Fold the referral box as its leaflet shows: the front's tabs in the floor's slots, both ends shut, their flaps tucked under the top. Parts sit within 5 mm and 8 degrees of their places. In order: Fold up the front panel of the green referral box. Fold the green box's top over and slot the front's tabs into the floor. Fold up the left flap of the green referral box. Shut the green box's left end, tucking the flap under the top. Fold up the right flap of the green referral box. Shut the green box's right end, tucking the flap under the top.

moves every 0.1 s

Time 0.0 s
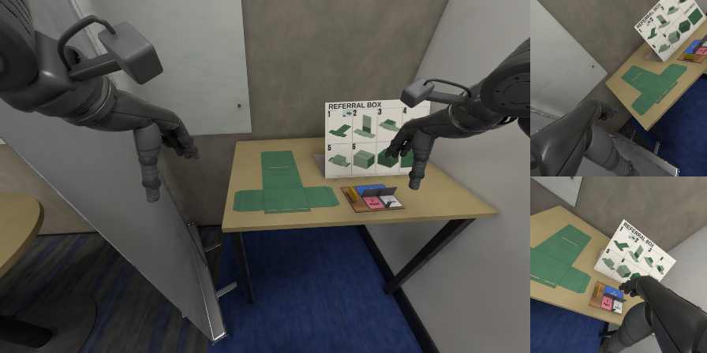C538 R573559325499600498515502599096t515488623i521606624m504606625r487607622l472604602e618556262 L459546306500600498486498401096t515512623i521394624m504394625r487393622l472396602e389498238 E510529

R500499499 L500499499
R500496498 L500497498
R500490498e501488495 L500491497e501491496
R499482497501500500500e501478492 L499483497501500500500e502481492
R500475497e501469489 L499476497e503472491
R499472497e499468490 L499472497e504470492
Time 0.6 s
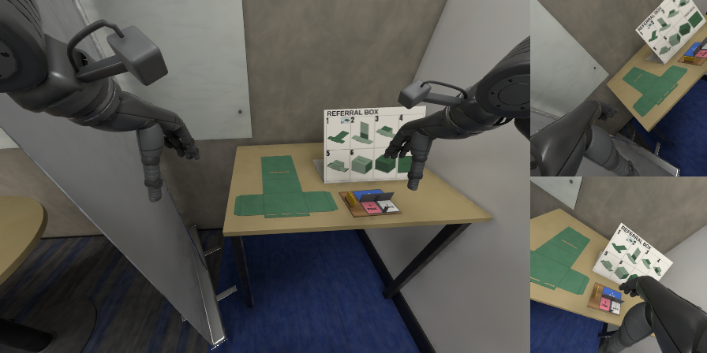C537 R573558328499600499515501599096t515488623i521606624m504606625r487607622l472604602e619555262 L459546309500600499486499401096t515512623i521394624m504394625r487393622l472396602e390497238 E510529

R500470499e498466492 L500470498e504470494
R500472500e497469493 L500473500e504471495
R500475500e498471493 L500475500e503472496
R500476500e498473493 L500476500e503472496
R500476500e498473493 L500476500e502473496
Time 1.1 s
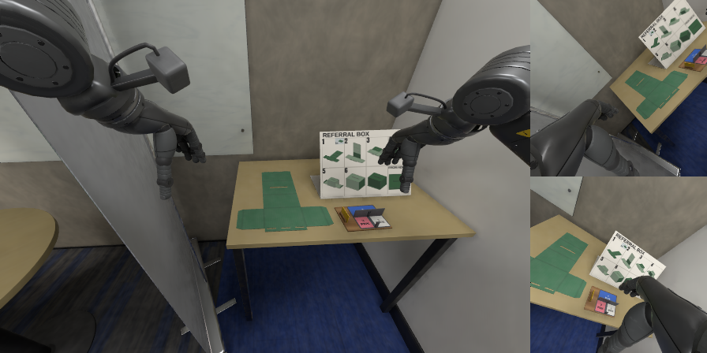C534 R575559335499600498515502599096t515488623i521606624m504606625r487607622l472604602e619553266 L460547316500600498486498401096t515512623i521394624m504394625r487393622l472396602e393497243 E510529

R500478499e498474494 L500478500e502473497
R500479499e499474494 L500478500e502474498
R500478500e499475495 L500477500e502474498
R500477500e498474495 L500478500e502475498
R500477500e498474496 L500477500e502475498
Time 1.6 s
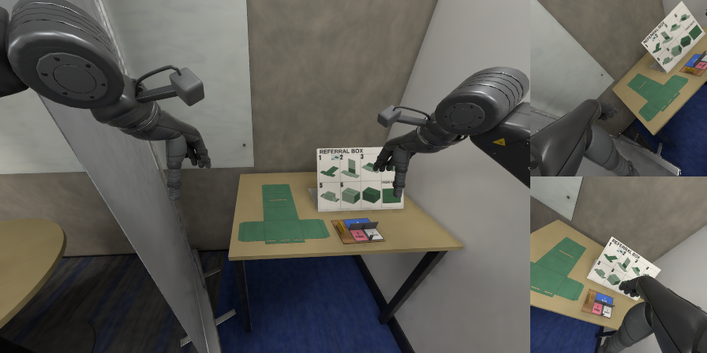C532 R576561340499600499515502599096t515488623i521606624m504606625r487607622l472604602e619554269 L461549322500600499486499401096t515512623i521394624m504394625r487393622l472396602e395497248 E510529

R500478500e499474496 L500478500e502475499
R500478500e499475496 L500477500e501475499
R500478500e499474496 L500478500e501475500
R500481500e500476496 L500481500e501475501
R500487500e500480496 L500487500e501479501
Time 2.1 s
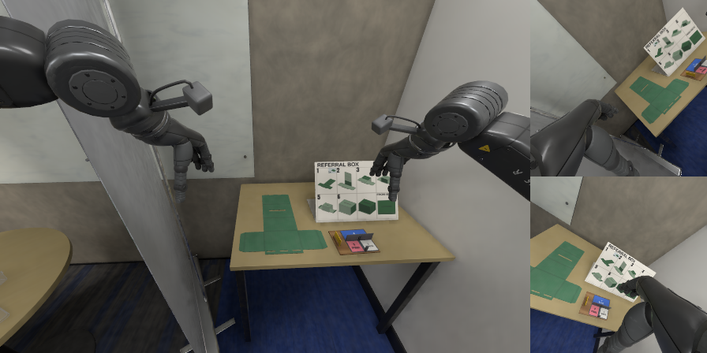C530 R576563344499600499515502599096t515488623i521606624m504606625r487607622l472604602e619554270 L462551326500600499486499401096t515512623i521394624m504394625r487393622l472396602e396498251 E510529

Re501488498 L500493500
R500498500 L500498500499500500500
L500499500
R500498500500500500500
hold
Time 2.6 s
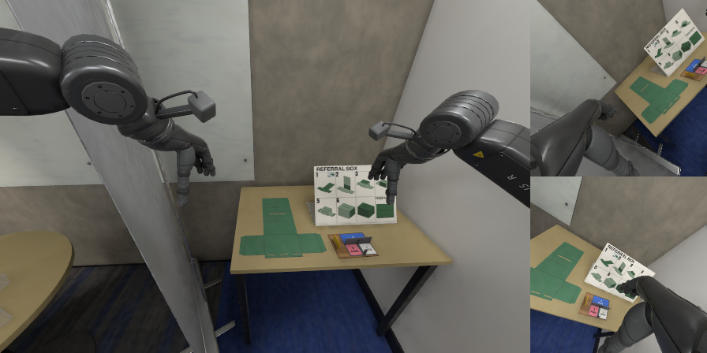C530 R576566345499600498515502599096t515488623i521606624m504606625r487607622l472604602e619554270 L462553327500600498486498401096t515512623i521394624m504394625r487393622l472396602e396498253 E510529

R499498499
R492500498499500503500
R478505498498500511500
R458512498495500521500
R438517498491502532500
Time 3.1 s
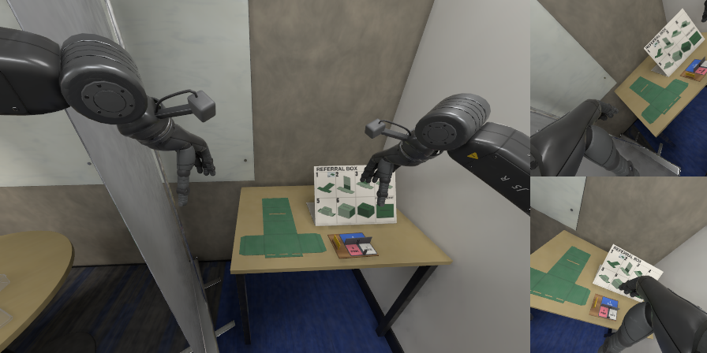C530 R568568345486599495515507599096t515488623i521606624m504606625r487607622l472604602e618556272 L462553327500600498486498401096t515512623i521394624m504394625r487393622l472396602e396498253 E510529

R423518495486503540500
R416515490481506544500
R416509483476507545500
R422502477472508544500
R430493475469509543500
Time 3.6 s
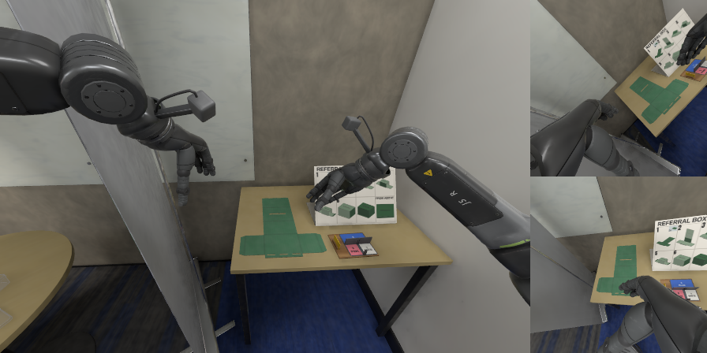C530 R528573337426562472506547588096t515488623i521606624m504606625r487607622l472604602e609571280 L462553327500600498486498401096t515512623i521394624m504394625r487393622l472396602e397498252 E510529

R438485477467510541500
R446479479464510539500
R454476482462509537500
R462474486460509536500
R468473492459508534500
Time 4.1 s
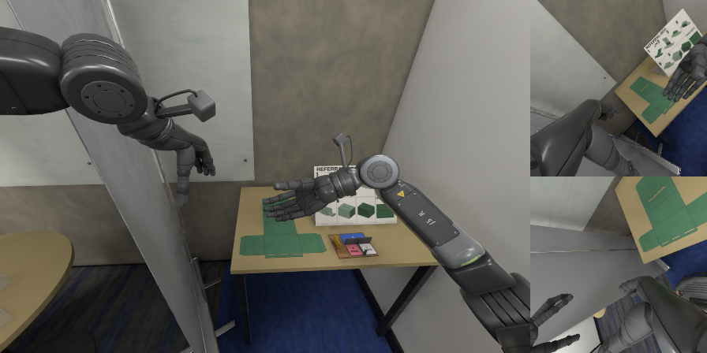C530 R502561328405487472474584547096t515488623i521606624m504606625r487607622l472604602e600587282 L462553327500600498486498401096t515512623i521394624m504394625r487393622l472396602e397498253 E510529

R474474499458507533500
R479474505457507532500
R485476511457507531500
R491478516457508530500
R496484524457509531500
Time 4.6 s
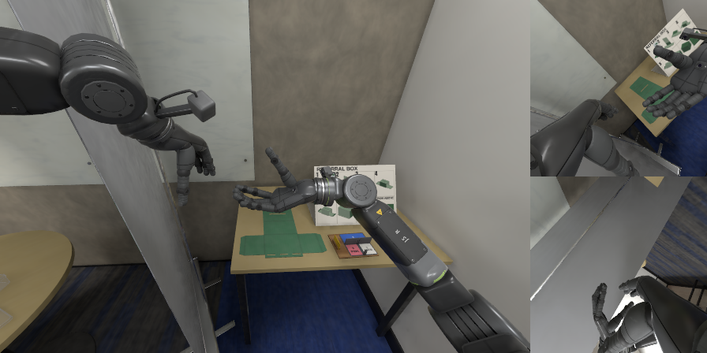C530 R493547332425435513434574493096t515488623i521606624m504606625r487607622l472604602e591599282 L462553327500600498486498401096t515512623i521394624m504394625r487393622l472396602e397498253 E510529

R501491531459512531500
R506498536462514530500
R512504536469517526500
R515508535474518523500
R520514534475519522500e531455509
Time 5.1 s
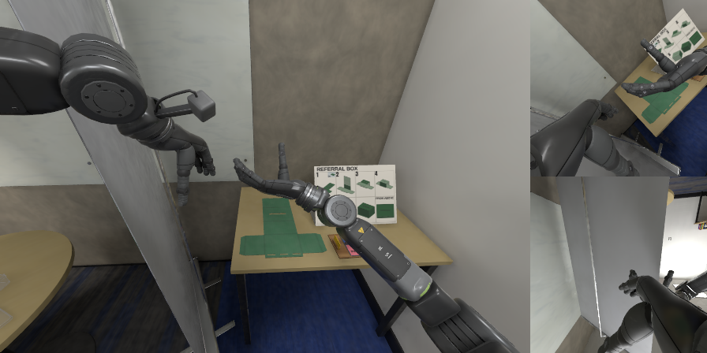C530 R497545351467433567406527481096t515488623i521606624m504606625r487607622l472604602e591602280 L462553327500600498486498401096t515512623i521394624m504394625r487393622l472396602e397498253 E510529

R527524537472522524500e528448511
R533539538467524524500e515463509
R530552532462522526500e499489505
R522561522459518528500e490508503
R514566510458516529500e485517501
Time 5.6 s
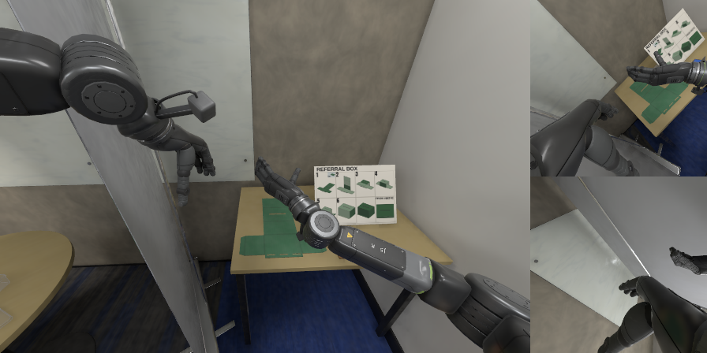C530 R510566369516478596402483512096t515488623i521606624m504606625r487607622l472604602e596591284 L462553327500600498486498401096t515512623i521394624m504394625r487393622l472396602e397498253 E510529

R508569501458514530500e483522499
R502571493458513530500e481525497
R498572486458513530500e481527495
R493573476457513530500e480529493
R489571466457513530500e480530490
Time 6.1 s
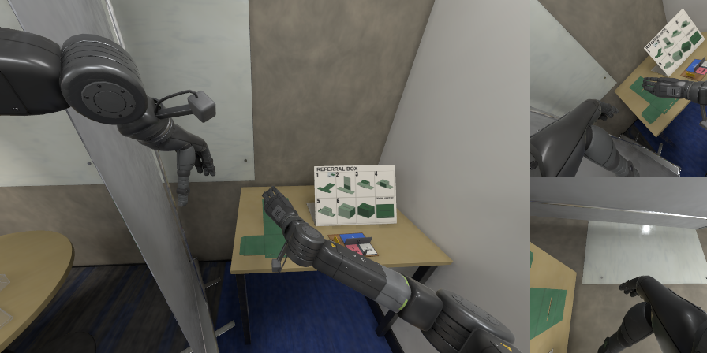C530 R512604365528555579424463553096t515488623i521606624m504606625r487607622l472604602e587603282 L462553327500600498486498401096t515512623i521394624m504394625r487393622l472396602e397498253 E510529

R485568456457514528500e480531487
R481564448457514526500e480529486
R476559440457515523500e479526487
R475550439460514520500e479524486
R480536447467512515500
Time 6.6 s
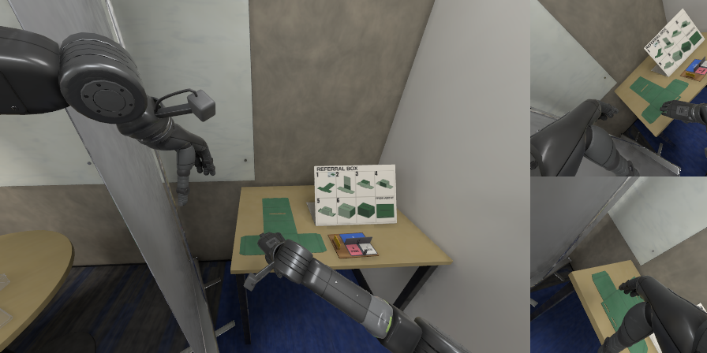C530 R502636338507598517452489587096t515488623i521606624m504606625r487607622l472604602e578616275 L462553327500600498486498401096t515512623i521394624m504394625r487393622l472396602e397498253 E510529

R486522461476508510500
R494509479
R499502493496501501500
hold
hold
